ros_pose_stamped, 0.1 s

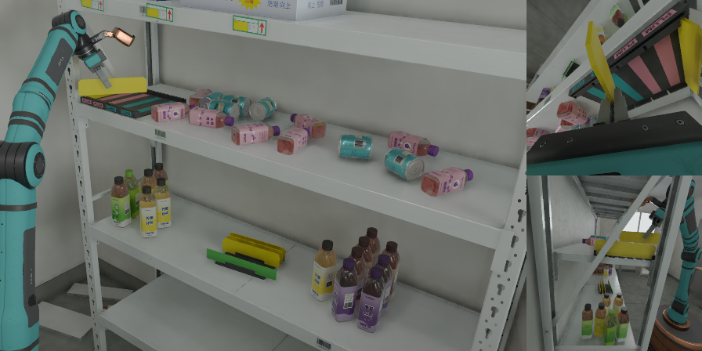R 755 186 602, 39 -28 -88, 63 78 3, 3. Base. Camera -661 -961 1043, 85 33 -40, 38 -92 5
pose: {position: {x: 0.7554, y: 0.1863, z: 0.6016}, orientation: {x: 0.327, y: 0.913, z: -0.067, w: 0.235}}
gripper: {position: 0.0032}
base: {forward: 0.0000, left: 0.0000, turn_left: 0.000}

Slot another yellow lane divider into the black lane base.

pose: {position: {x: 0.8237, y: 0.2182, z: 0.5856}, orientation: {x: 0.222, y: 0.941, z: -0.055, w: 0.251}}
gripper: {position: 0.0003}
base: {forward: 0.0000, left: -0.0001, turn_left: 0.000}
